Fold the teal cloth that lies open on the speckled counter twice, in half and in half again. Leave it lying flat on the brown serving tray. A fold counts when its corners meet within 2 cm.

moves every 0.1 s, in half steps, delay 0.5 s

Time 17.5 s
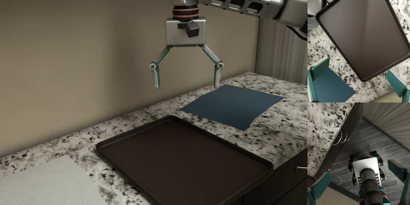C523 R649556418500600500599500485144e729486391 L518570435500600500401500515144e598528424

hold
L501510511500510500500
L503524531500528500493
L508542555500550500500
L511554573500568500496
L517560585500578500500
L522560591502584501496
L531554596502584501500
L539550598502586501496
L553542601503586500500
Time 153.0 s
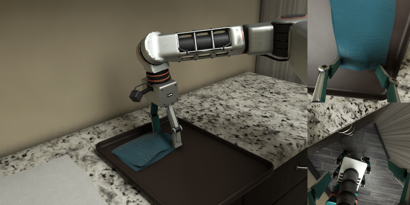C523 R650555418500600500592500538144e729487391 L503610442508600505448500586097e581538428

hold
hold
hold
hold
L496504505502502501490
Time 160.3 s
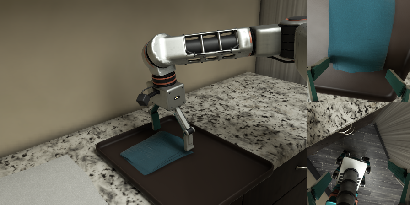C523 R649555418500600500592500538144e729487391 L505611438509600505440501580143e583540427

L504506495505500504500
L501508498506500505500
hold
hold
hold
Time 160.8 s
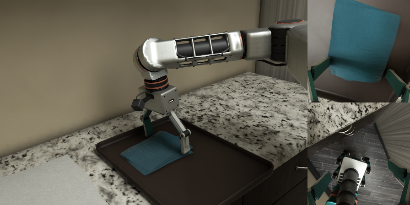C523 R649555418500600500592500538144e729487391 L503613436510599503435504576143e581541428

hold
L499502502500500500496
L498500503502500501491
L496500505
L495500506500500500489
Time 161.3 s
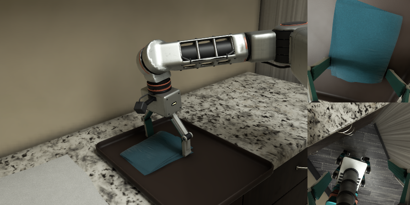C523 R650555418500600500592500538144e729487391 L503614435508599506435501576144e582543428

L494502508
L495504506500500500490
L494502508
L495504506
hold
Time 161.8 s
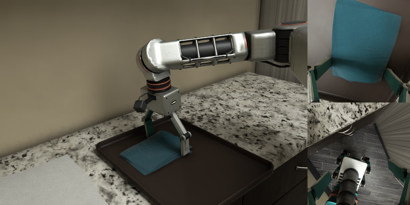C523 R650555418500600500592500538144e729487391 L503612436508600506435500576130e582542428

hold
hold
hold
L498504503503500500497
L496504505503500500492
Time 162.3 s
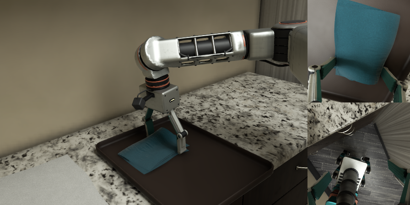C523 R650556418500600500592500538144e729487391 L502612437508600505435501576121e581542428

L495502506
L497504508502500501495
L495504509
hold
L496504505
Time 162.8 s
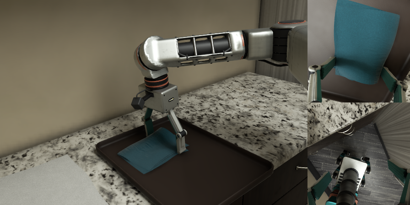C523 R650555418500600500592500538144e729487391 L502611437508600506435501576114e580541428

hold
hold
hold
L500506500502500501505
L502508497502500501511
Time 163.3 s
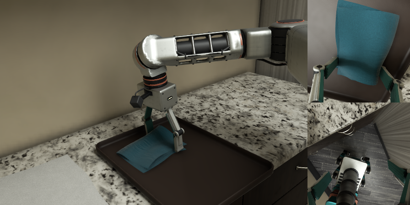C523 R650555418500600500592500538144e729487391 L501611438508600505435501576110e580541428

L504508495
L505508497502500501516
L504498498500502500500
L502492501498502499504
L502484507500506497500
L506480512500510500500
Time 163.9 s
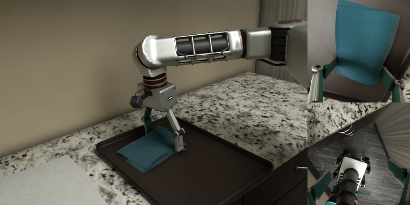C523 R649556418500600500592500538144e729487391 L501612438508600506435501576126e580542428

L518480522500512500500
L531484532500512500488
L537486537500510500500
L537488534502508501500
L527492524
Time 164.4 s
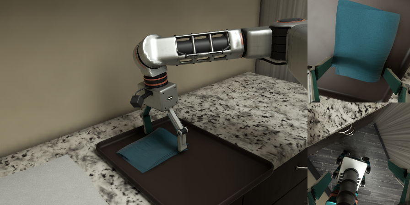C523 R649555418500600500592500538144e729487391 L502610438509599505437502578135e580540428

hold
hold
hold
hold
hold
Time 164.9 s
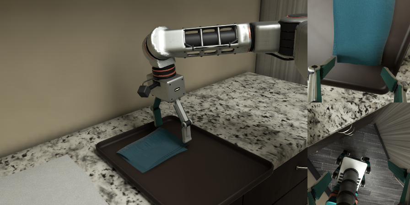C523 R649555418500600500592500538144e729487391 L509607445508600505443501582123e586538427

hold
L498480496498494499500
L497462490497486500497
L495458483496474499500
L496470476493464499496
L493486474493458499500
L492496471492456501500
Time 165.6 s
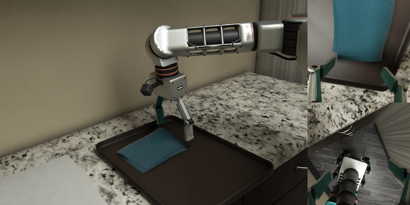C523 R649555418500600500592500538144e729487391 L509607445508600505443501582123e587538427

L492498471492456501500
L494498469492456501497
L492500471492456501500
L492500471493454499500
L492502471494454501500e496512499
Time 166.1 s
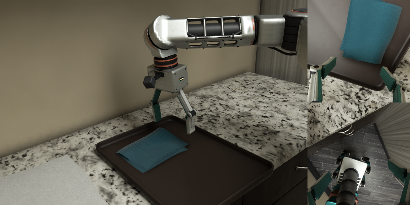C523 R649556418500600500592500538144e729487391 L508600440507600503423504564119e587536427

L492500471493456502496e494516498
L492500471493456502500e497518498
L494502469493456502500e496520499
L494502469493456502500e496522499
L492500471492456504497e496522499
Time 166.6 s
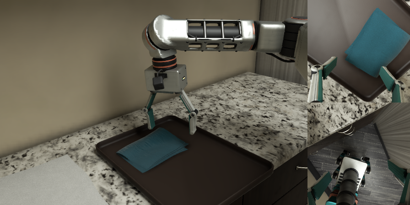C523 R649555418500600500592500538144e729487391 L507600435507600500408506538116e586541427

L492498471492456504500e494524498
L494500472493456502500e491524498
L492500471493456502500e491522498
L492500471495456503497e491522498
L492500471493454505500e494522498
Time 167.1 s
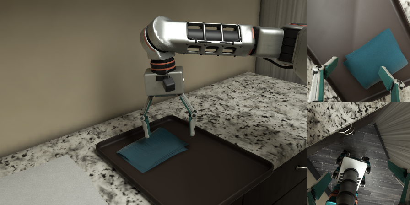C523 R649556418500600500592500538144e729487391 L505600428505600497400505504109e585545427

L494504469493454505500
L492510471493456505500
L494520472493458505500
L495532478495468503500
L497542488498480503497
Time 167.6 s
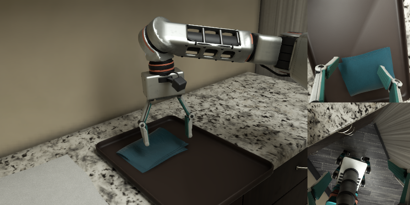C523 R649556418500600500592500538144e729487391 L503600422504600494404502471106e584550426

L498542493499490502497
L500536497
L500526500
L502518501
hold
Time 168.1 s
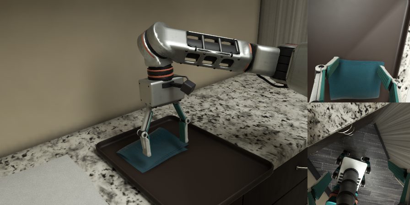C523 R649555418500600500592500538144e729487391 L502605416503599490418496443105e582559425

hold
hold
L497504498500500500505
L495506496500500500511
L494508495
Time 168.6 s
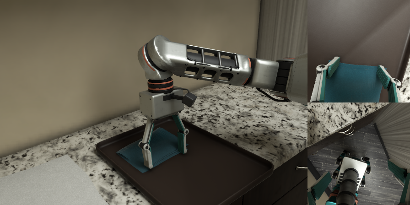C523 R650555418500600500592500538144e729487391 L502610416503599490419496441103e582564423

L494508495500502500512
L494504495
L494504495
hold
hold
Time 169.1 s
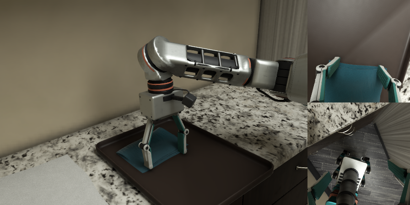C523 R650556418500600500592500538144e729487391 L502610415503599490419497441114e581564423

hold
hold
L498484499
L500466500499496502490
L507460511500486500490
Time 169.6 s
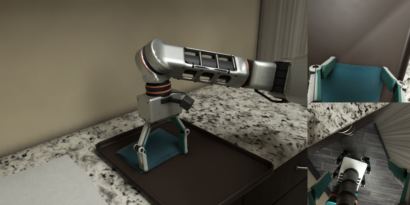C523 R650555418500600500592500538144e729487391 L500611415504600491419498442120e580564423

L519466521503474500474
L528480530503466500500
L529488534504460498484
L529494534504460498500
L531494532504460498486
L531496532504460498500e521494499
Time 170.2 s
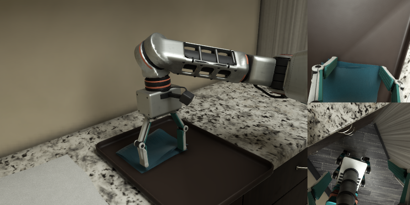C523 R650555418500600500592500538144e729487391 L501606415504600491422498438105e581560424

L529496531504460495500e523478503
L520498523502472497500e518464507
Le512458507
Le511448509
Le511442509
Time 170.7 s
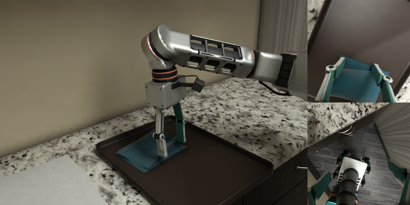C523 R649556418500600500592500538144e729487391 L508604423507600496445500416067e585560424

L506500505501494498486e512446507
L516498515501480498500e516464502
L523502523505470497479
L523510523508470496500
L516514515509478495500
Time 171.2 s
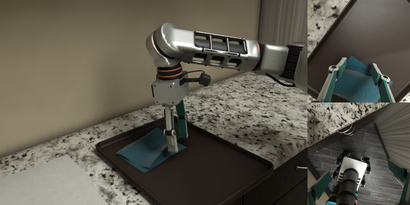C523 R649555418500600500592500538144e729487391 L511604426509600498456502410067e588551425

hold
L502504504504494498500
hold
hold
L500500500
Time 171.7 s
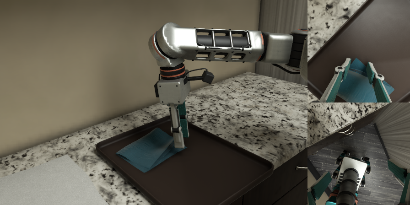C523 R650555418500600500592500538144e729487391 L514604429511599503471506404046e591548425

L498500499496504502506
L497500498490510503500
L495498496485516506515
L492498494482522506500
L491498493481526508512
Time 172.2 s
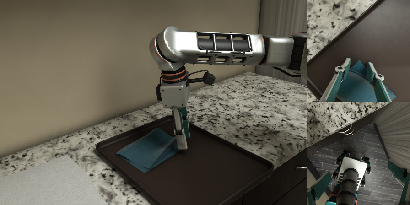C523 R649555418500600500592500538144e729487391 L515605430512599505475508404046e591549425

L487498490480530509500
L485500490481534511514e510500497
L482500491483536509500e511488499
L478500493488536508514e510484500
L477502494492538507500e508492499
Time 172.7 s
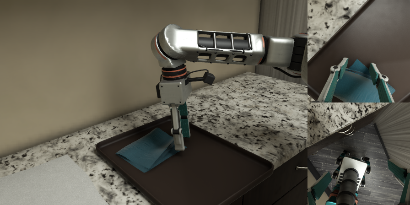C523 R649555418500600500592500538144e729487391 L513605429507599493461496408073e592549425

L474504494497540508514e506498499
L473504496499542504500e503500500
L471506498502542504514
L469508501502542504500
L473508502502534504500
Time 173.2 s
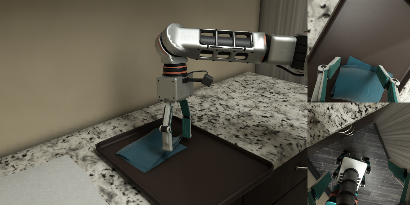C523 R649556418500600500592500538144e729487391 L509605427497598482438484423104e594548425

L483504502500522503500
hold
hold
hold
hold
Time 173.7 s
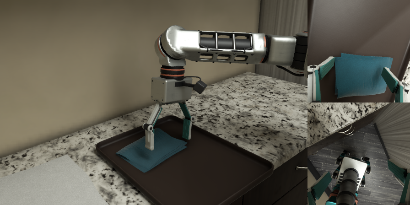C523 R649555418500600500592500538144e729487391 L503607427489598485419483444126e593548425

L500496500505512497503
L500492503511524496500
L499490507511536496500
L498494512508542499500
L498498516506544499500
L496500517504544501500
